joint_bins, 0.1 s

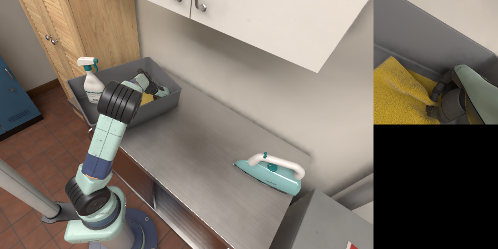R joints -39 31 40 95 -63 45 90, 280 541 23, -8 12 -99, 92 39 -3, 27, tips 15 25 124, 20 38 110, 4 96 125, -13 93 121, -27 88 109. Camera 290 -301 807, 12 64 -76, 99 -9 8

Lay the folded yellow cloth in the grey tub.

128 128 128 127 129 129 126 66 128 128 128 128 128 128 128 128 128 128 128 128 128 128 128
